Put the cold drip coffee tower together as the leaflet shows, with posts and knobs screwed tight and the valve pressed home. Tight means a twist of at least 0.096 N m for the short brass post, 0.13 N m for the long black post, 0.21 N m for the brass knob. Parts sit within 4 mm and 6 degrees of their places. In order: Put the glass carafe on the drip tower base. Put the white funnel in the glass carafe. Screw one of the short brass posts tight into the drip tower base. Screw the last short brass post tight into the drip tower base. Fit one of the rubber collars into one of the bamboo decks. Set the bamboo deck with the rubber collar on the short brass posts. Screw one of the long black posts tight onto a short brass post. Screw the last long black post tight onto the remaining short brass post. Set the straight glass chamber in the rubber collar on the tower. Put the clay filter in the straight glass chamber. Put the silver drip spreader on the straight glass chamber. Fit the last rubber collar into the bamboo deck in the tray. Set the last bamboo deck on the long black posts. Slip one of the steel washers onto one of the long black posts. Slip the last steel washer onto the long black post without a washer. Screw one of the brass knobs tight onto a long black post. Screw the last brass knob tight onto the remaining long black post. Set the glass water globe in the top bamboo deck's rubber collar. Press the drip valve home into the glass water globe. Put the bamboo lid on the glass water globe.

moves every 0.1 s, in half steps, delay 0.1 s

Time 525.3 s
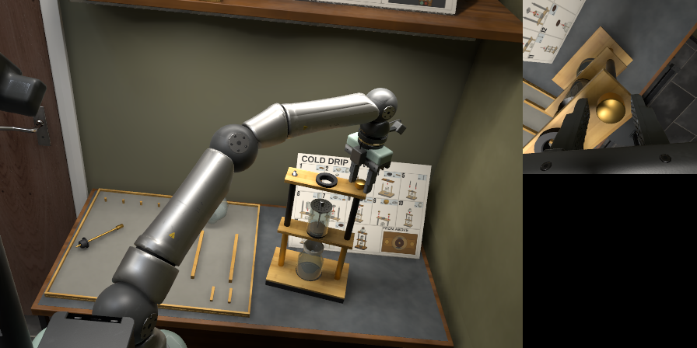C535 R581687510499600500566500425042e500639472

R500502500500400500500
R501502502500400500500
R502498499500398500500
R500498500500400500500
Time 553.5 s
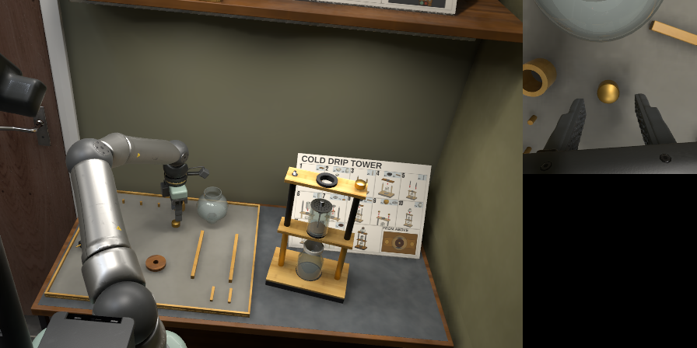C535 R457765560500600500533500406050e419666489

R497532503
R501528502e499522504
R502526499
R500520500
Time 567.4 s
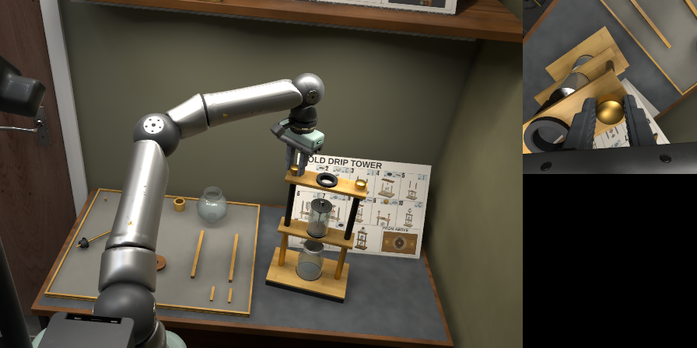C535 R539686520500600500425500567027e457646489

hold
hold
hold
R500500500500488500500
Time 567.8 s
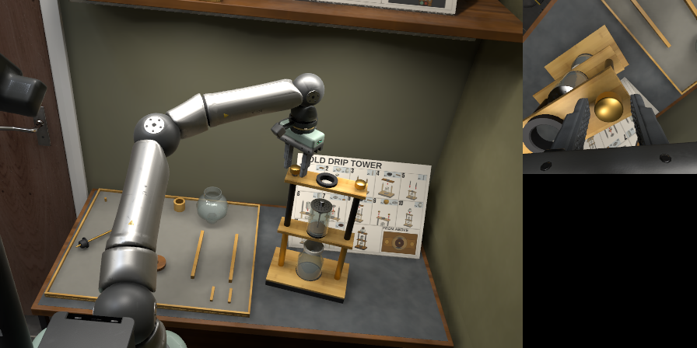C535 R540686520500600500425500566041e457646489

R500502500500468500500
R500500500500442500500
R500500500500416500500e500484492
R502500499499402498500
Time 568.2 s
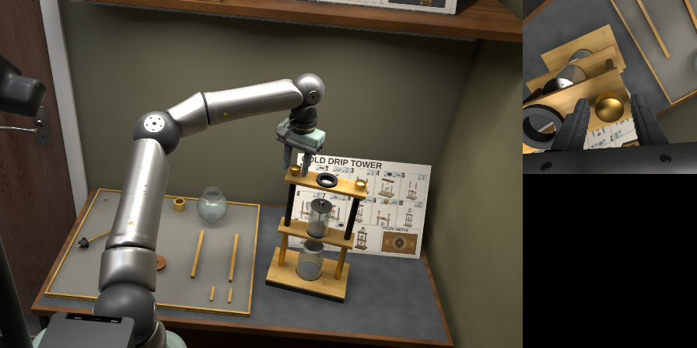C535 R540686520500600501411500546041e457644487

R500502500499398498500
R498500501500398500500e502478485
R500500500500398500500
R502500499500398500500e504476484
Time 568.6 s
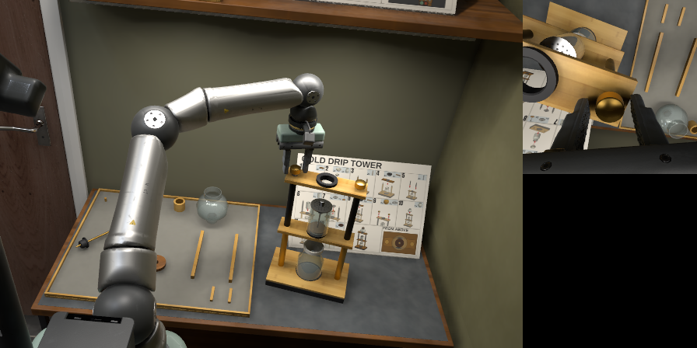C535 R540686521500600500404500472041e457639485

R499500498500398500500
R500500500500398500500e506476484
R500500500500398500500
R500500500500400500500
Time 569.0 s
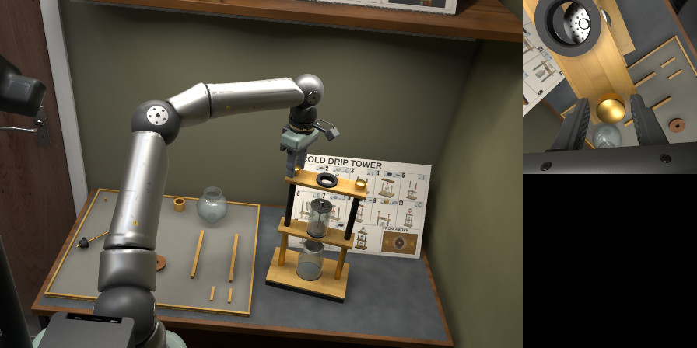C535 R540687521500600501444500417041e459634481

R498500501500398500500e510478481
R498500501500398500500
R500500500500398500500
R502498499500398500500e512478482
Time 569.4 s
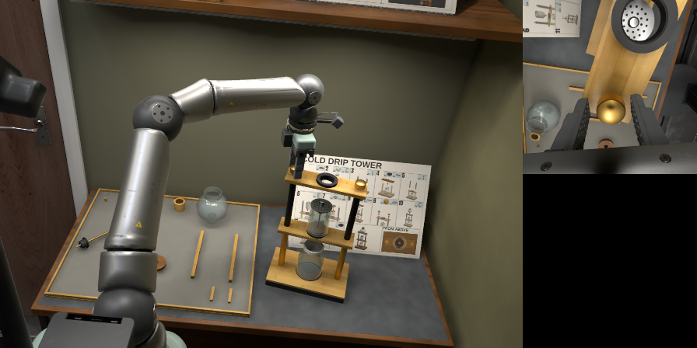C535 R540687521500600500528500404041e461628476

R501498502500398500500
R500500500500398500500
R501500498500398500500e513482480
R499500498499398498500
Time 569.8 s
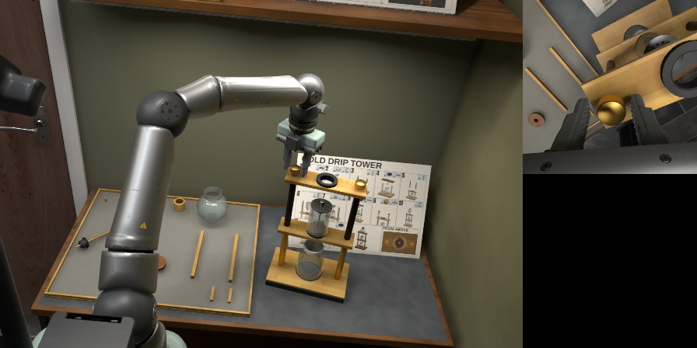C535 R540686521499600500587501451041e464623472

R499500502499398498500
R500498500500400500500e516486481
R502500499500400500500
R500500500500398500500
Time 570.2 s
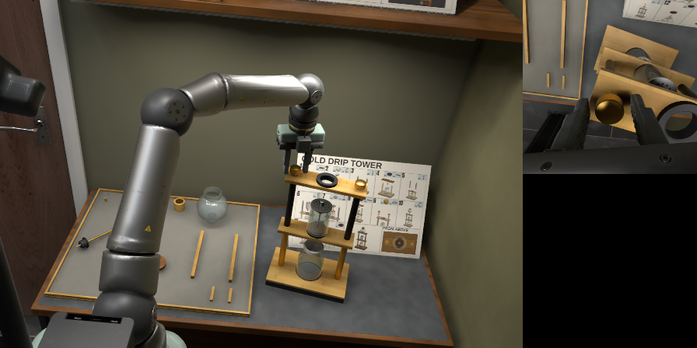C535 R540686521500600500598500518041e467619468

R499500498500398500500
R500500500500398500500e514490484
R501500502500398500500
R501500502500398500500
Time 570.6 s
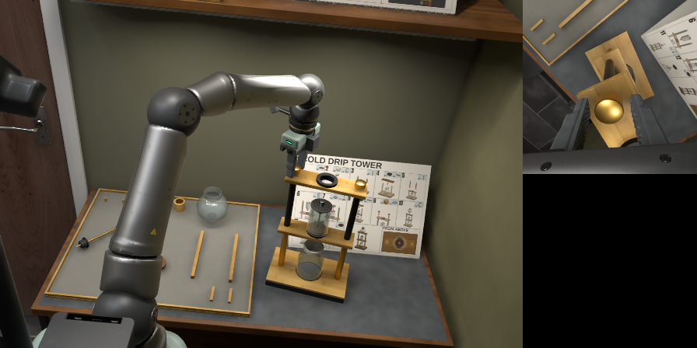C535 R540686520500600500550500587041e471617463

R499500498500398500500e514490484
R500500500500410500500
R500500500500430500500
R502500499500456500500
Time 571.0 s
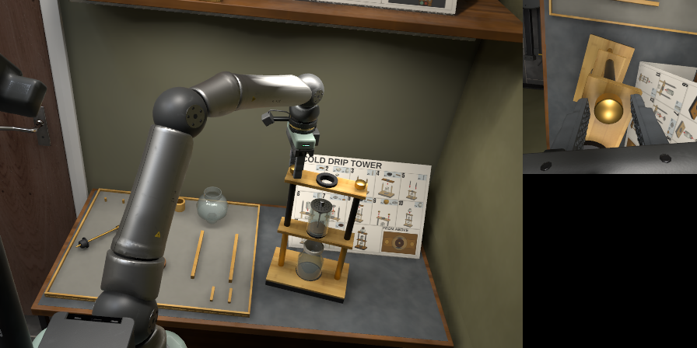C535 R540686520500600500484500599041e474615460

R500500500500482500500
hold
hold
R500500500500500500460
hold
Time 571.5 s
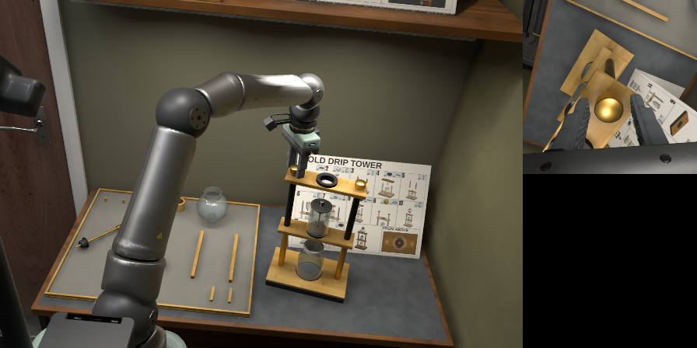C535 R540686520501600500458500591041e475614459

hold
hold
hold
hold
R500500500500522500500
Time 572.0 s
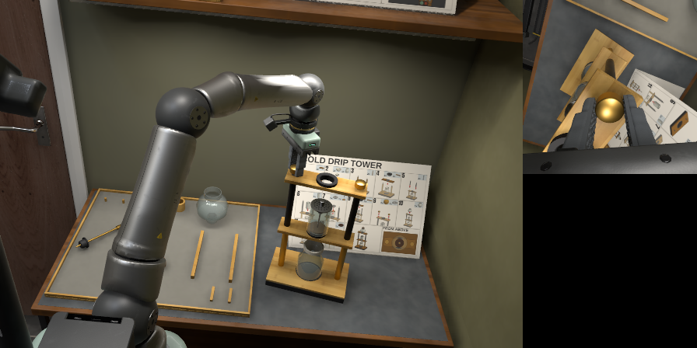C535 R540686520501600500458500591027e475614459

R500500500500544500500
R498500501500568500500e485506514
R499500502500586500500
R499500502500594500500
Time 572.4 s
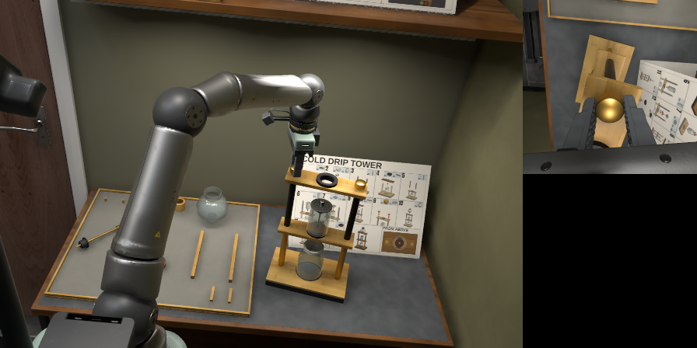C535 R540686520500600500488500599027e474615460

R499500502502596499500
R499500502500596500500e482510519
R499500502500594500500
R499500502502594499500
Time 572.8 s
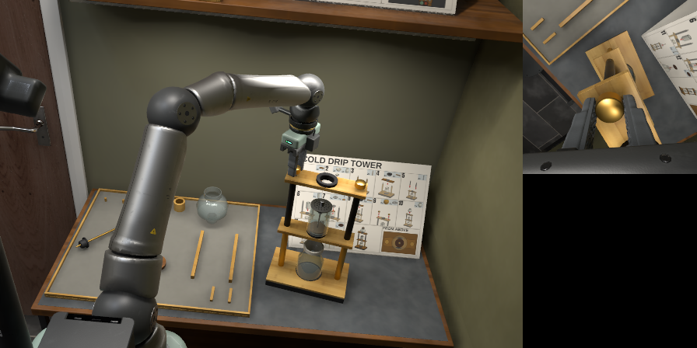C535 R540686520500600499557500582027e470617464

R501500502502596499500e482516519
R501500504500596500500
R499500504500596500500
R501500502500596500500
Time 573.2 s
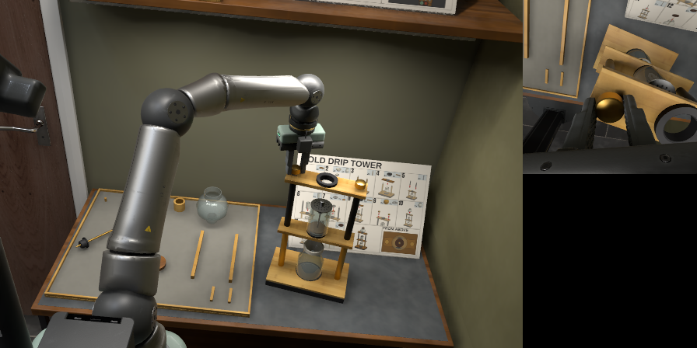C535 R540686520500600499597500523027e467620468

R501500504500596500500e483518523
R501502504502596499500
R501502504502592499500
R501500504500574500500e490520517
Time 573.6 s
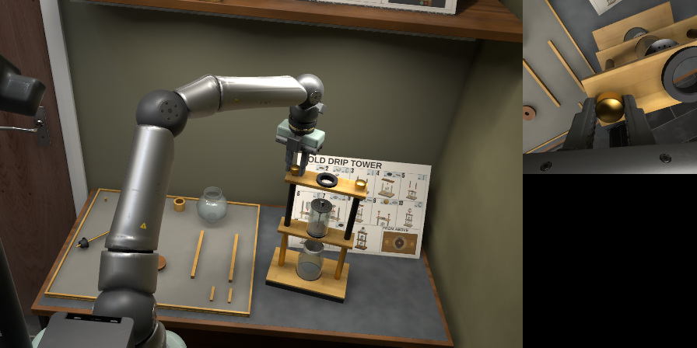C535 R540686520500600500583500444027e463623472

R501500504500554500500
R503500503500530500500
hold
hold
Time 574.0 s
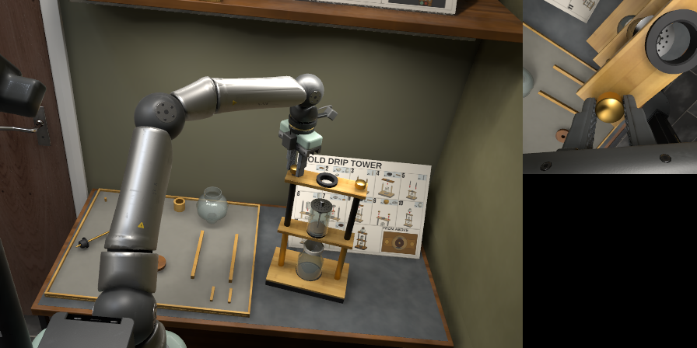C535 R540686521499600499560500420027e462626475

R502500501502518499500
R502500501502542499500
R503500503500568500500e492518517
R503500503500586500500
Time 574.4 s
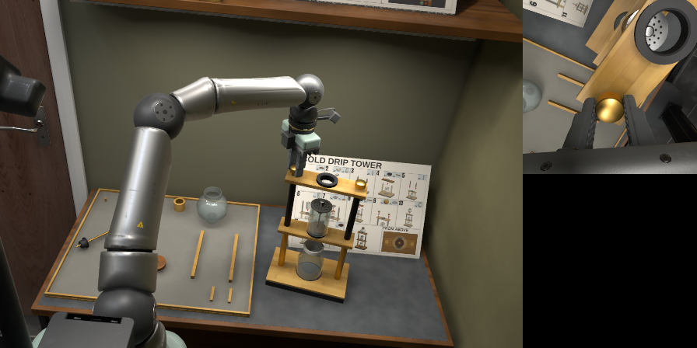C535 R540686520499600500546500411027e461627475

R502500501500594500500
R502500501502596499500e490524519
R502500501499596498500
R502500501499596498500
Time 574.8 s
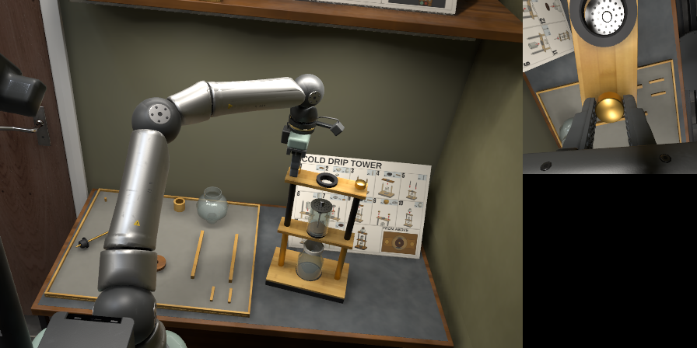C535 R540687521499600500470500405027e459632480

R502500501500596500500e494526518
R502500499500596500500
R502500499500596500500
R502500499500596500500e498526515
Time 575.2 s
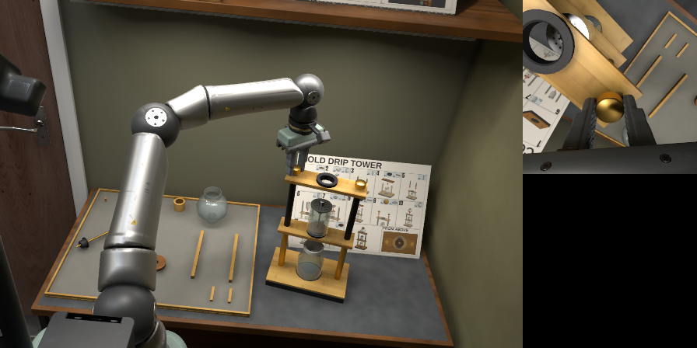C535 R540687521500600500414500449027e458637483

R502500499500596500500
R500500500500596500500
R500500500500596500500e498526515
R500500500500592500500
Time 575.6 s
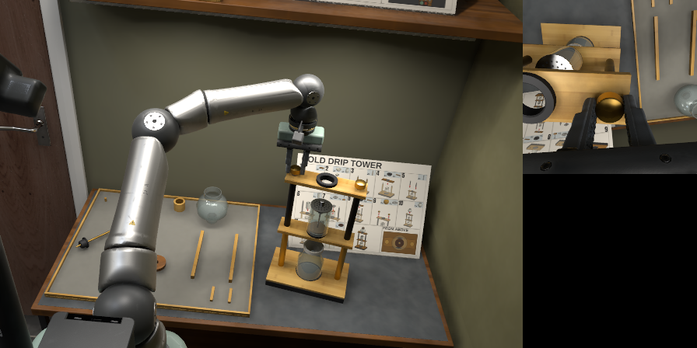C535 R540687520500600501402500520027e457642486

R500500500500574500500
R500500500500554500500
R500500500500530500500
hold
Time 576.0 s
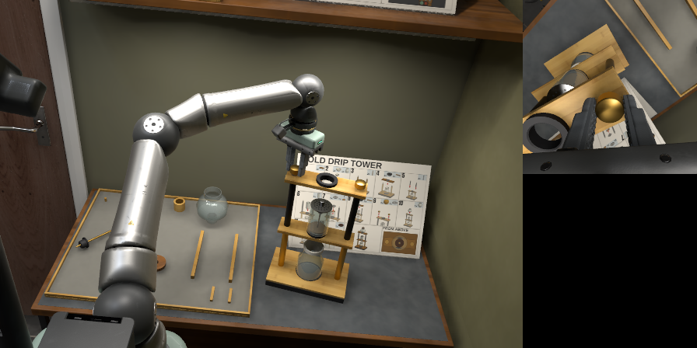C535 R540687520501600500424500565027e457646488

hold
R500500500500500500515
hold
hold
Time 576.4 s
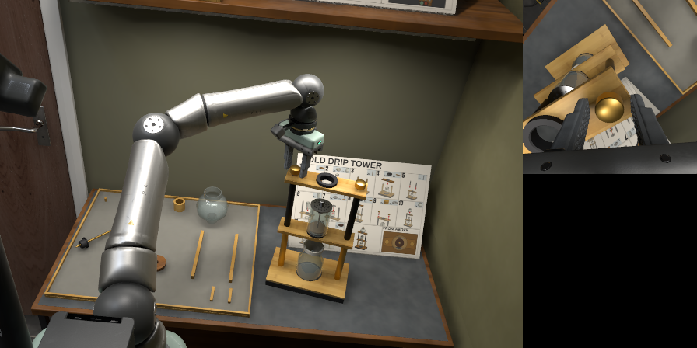C535 R540687520501600500425500566042e457646489

hold
R500500500500496500500
R500500500500478500500e501502502
R500500500500454500500
R500502500500428500500
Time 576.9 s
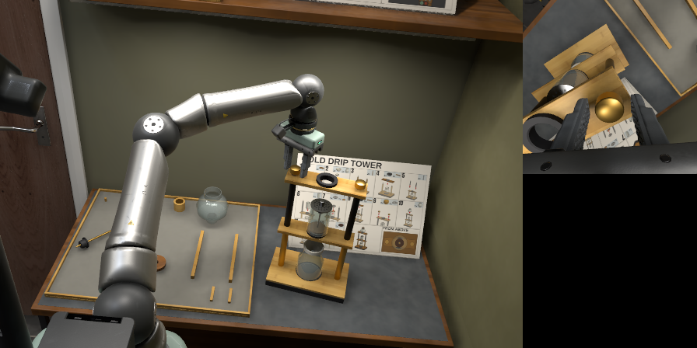C535 R540687520501600500421500561042e457646489

R500500500500408500500e501480487
R500500500500400500500
R500500500500398500500
R500498500500398500500e503476487
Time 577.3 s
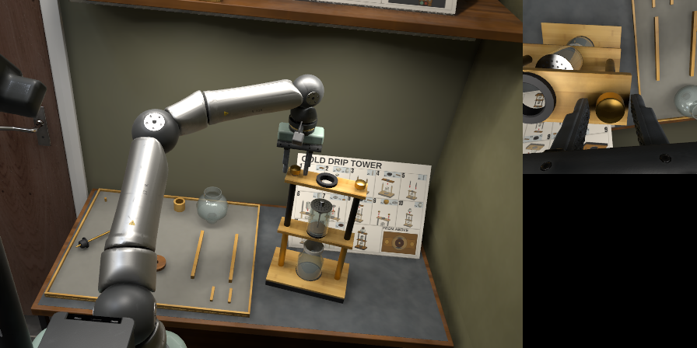C535 R540687520500600501401500510042e457641486

R500500500500398500500
R500500500500398500500
R499498498500398500500e504478484
R500500500500398500500
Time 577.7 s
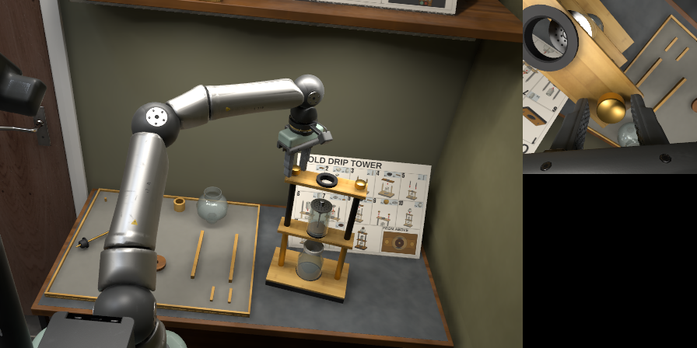C535 R540687521500600501422500437042e458635482

R501502502500398500500
R499498498500398500500e508476481
R499498498500398500500
R500500500500398500500
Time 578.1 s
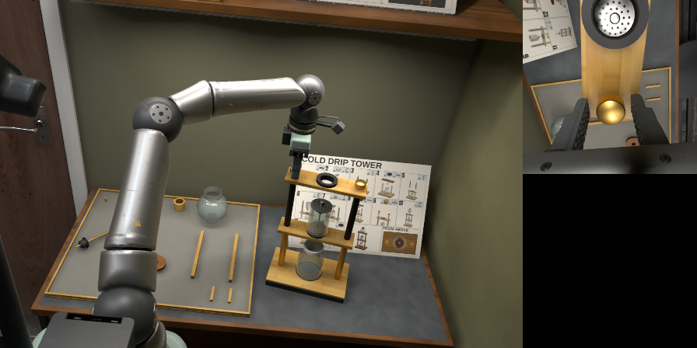C535 R540687520499600500499500400042e460630479

R502500499500398500500e510478481
R498500501500398500500
R499500502500398500500
R502500499500400500500e513482478
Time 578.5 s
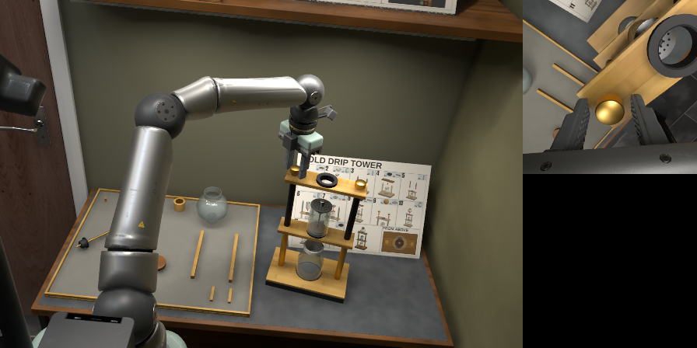C535 R540687521499600500570500428042e462625474

R500500500502398499500
R498500501500398500500e511482480
R499498498500398500500
R501500502500398500500
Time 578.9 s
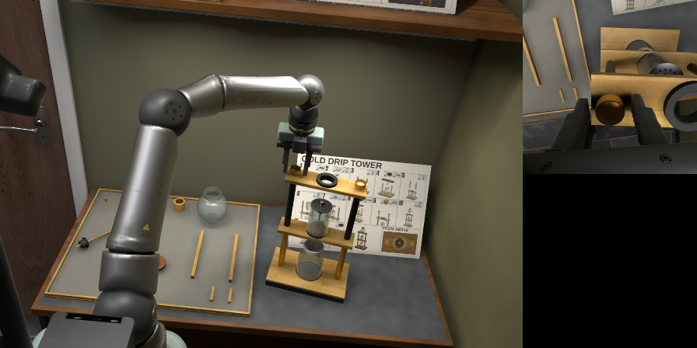C535 R540687520500600500600500498042e465621469

R502500499500398500500e516488481
R500498500500398500500
R498500501500398500500
R502500499502398499500
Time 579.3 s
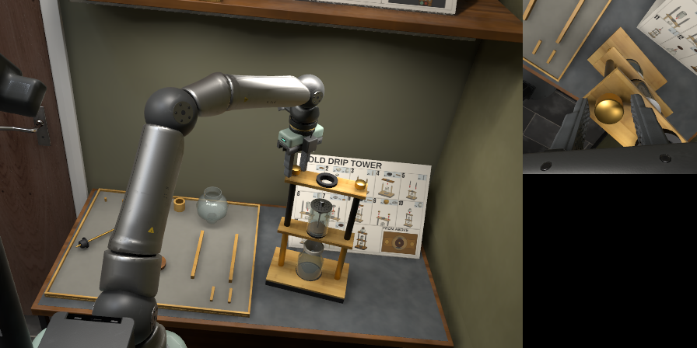C535 R540687521500600499572501569042e469618465

R502500499502398499500e512490484
R500500500500400500500
R498500501500402500500
R502500499500420500500
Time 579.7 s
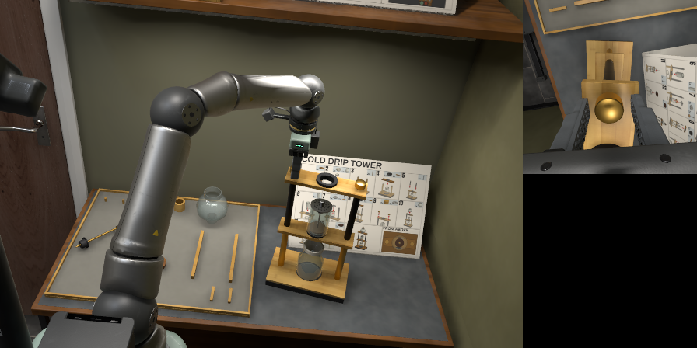C535 R540687520500600500512500599042e473615461

R500500500500442500500
R499500502500470500500
hold
R499500498500500500500
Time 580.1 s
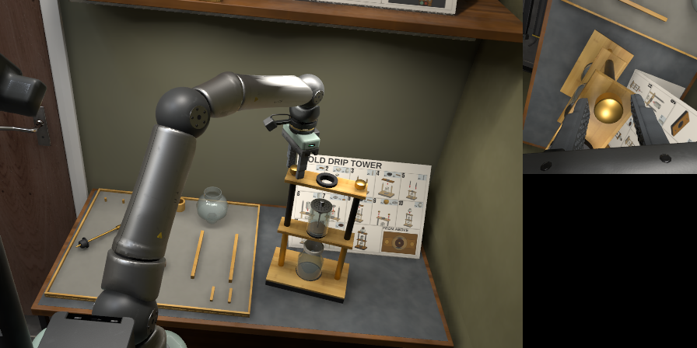C535 R540687520500600500459500591042e475614459

hold
R500500500500500500460
R500500500500500500460
R500500500500500500463
hold
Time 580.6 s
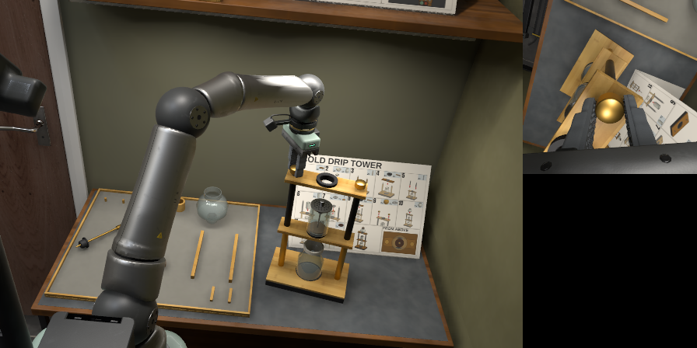C535 R540687520500600500458500591027e475614459

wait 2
R500500500500520500500
R500500500500544500500e488504509
R500500500500568500500
R500500500500586500500
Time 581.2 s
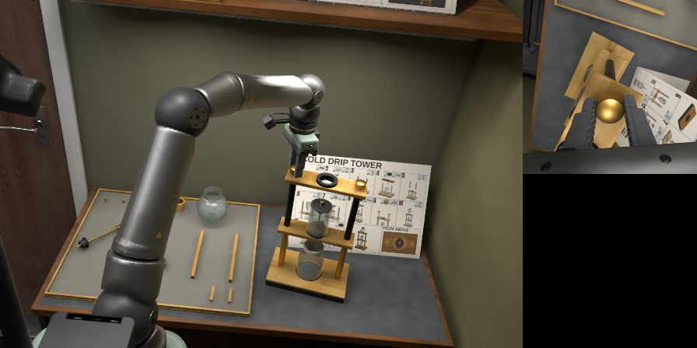C535 R540687520500600500474500596027e474614460

R500500500500594500500
R500500500500596500500e482512519
R500500500500596500500
R501500502500596500500
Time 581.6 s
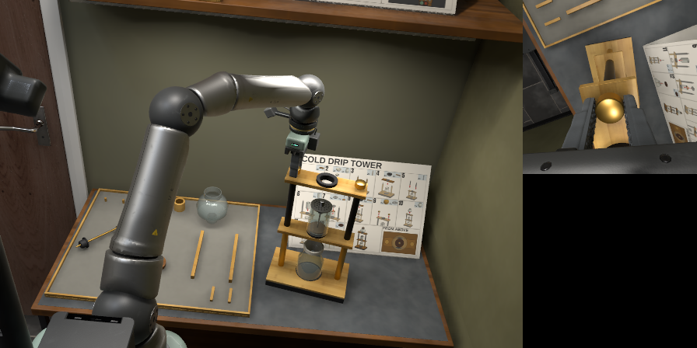C535 R540687520500600500533500595027e471616463

R501500502500594500500
R501500502500594500500e481514522
R500500500500596500500
R501500502500596500500
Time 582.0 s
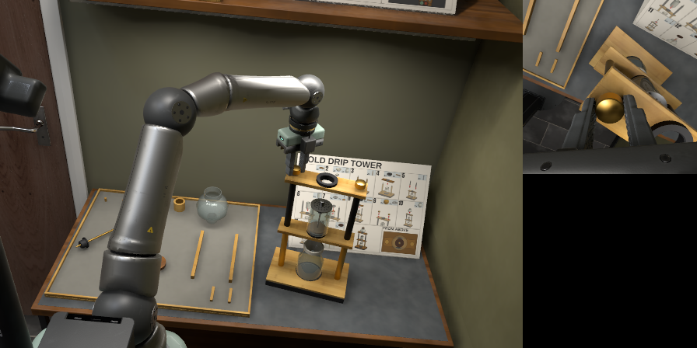C535 R540687520500600500591500540027e468619467

R501500502500596500500
R501500502500596500500e485522522
R501500502500596500500
R501500502500592500500
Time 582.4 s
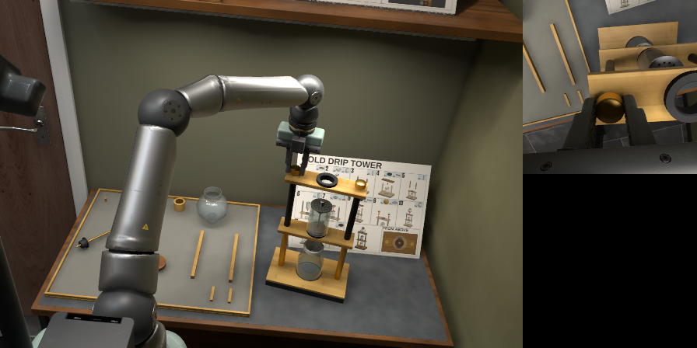C535 R540687520500600500595500468027e464622471

R500500500500574500500
R501500502500554500500e491514515
R501500502500530500500
hold
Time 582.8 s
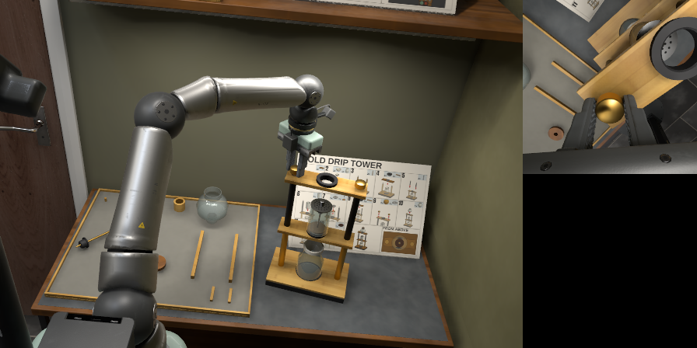C535 R540687521500600500563500422027e462626474

hold
R500500500500520500500
R500500500500542500500
R501500502500566500500
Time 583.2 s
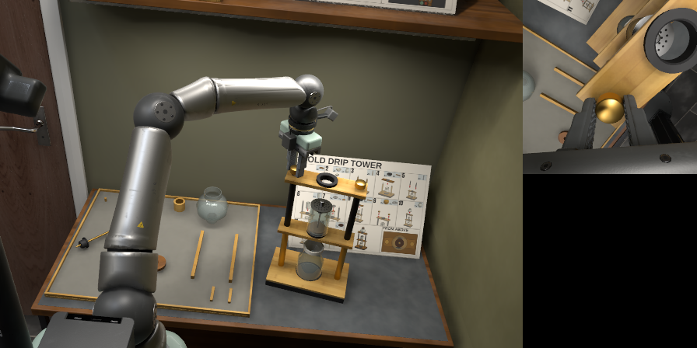C535 R540687521500600500554500416027e461626475

R501500502500586500500e491524521
R500500500500594500500
R500500500500596500500
R502500499500596500500e493526520
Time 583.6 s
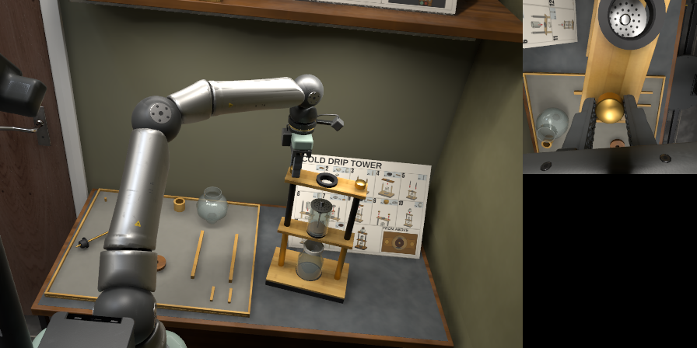C535 R540687521500600500497500400027e459630479

R502500499500596500500
R500500500500596500500
R500500500500596500500e494526518
R502500499500594500500
